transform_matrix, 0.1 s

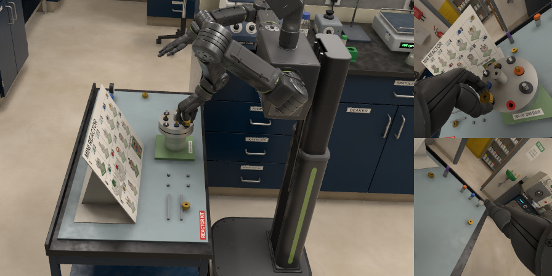R 407 -371 208, 0 -1 -100, 100 1 0, 23, tips 46 87 62, 23 120 82, 4 125 90, -15 122 82, -33 103 72. L 379 39 168, -1 1 -100, -95 -31 1, 19, tips 12 -21 104, 20 -52 105, 5 -52 105, -8 -34 50, -17 -33 45. Base. Camera 452 1534 1146, -8 -82 -57, -100 4 8
right matrix: -0.006 1.000 0.002 0.407 1.000 0.006 -0.007 -0.371 -0.007 0.002 -1.000 0.208; gripper: 0.023; thumb: 0.046 0.087 0.062; index: 0.023 0.120 0.082; middle: 0.004 0.125 0.090; ring: -0.015 0.122 0.082; little: -0.033 0.103 0.072
left matrix: 0.308 -0.951 -0.010 0.379 -0.951 -0.308 0.005 0.039 -0.008 0.008 -1.000 0.168; gripper: 0.019; thumb: 0.012 -0.021 0.104; index: 0.020 -0.052 0.105; middle: 0.005 -0.052 0.105; ring: -0.008 -0.034 0.050; little: -0.017 -0.033 0.045
base: 0.000 0.000 0.000

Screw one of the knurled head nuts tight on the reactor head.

right matrix: -0.005 1.000 0.002 0.408 1.000 0.005 -0.009 -0.370 -0.009 0.002 -1.000 0.208; gripper: 0.025; middle: 0.004 0.129 0.086; little: -0.034 0.102 0.072
left matrix: -0.285 -0.958 -0.003 0.378 -0.958 0.285 -0.001 0.038 0.002 0.003 -1.000 0.167; gripper: 0.004; thumb: 0.015 -0.038 0.099; index: 0.018 -0.041 0.102; middle: 0.005 -0.045 0.102; ring: -0.008 -0.034 0.048; little: -0.017 -0.033 0.043
